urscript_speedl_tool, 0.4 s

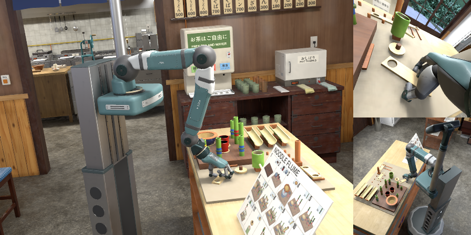R 141 728 1536, 11 98 16, 87 -2 -49, 23, tips 16 19 106, 17 71 108, 6 44 75. Base. Camera 736, -2 27 96, 100 8 0

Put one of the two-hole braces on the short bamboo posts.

speedl(in_tool([0.000, 0.000, 0.000, 0.00, 0.00, 0.00]), a=5)
rq_move(241)
set_thumb([-0.001, -0.002, -0.001])
set_index([0.002, -0.011, -0.002])
set_middle([0.000, 0.000, 0.000])
set_base([0.000, 0.000, 0.000])
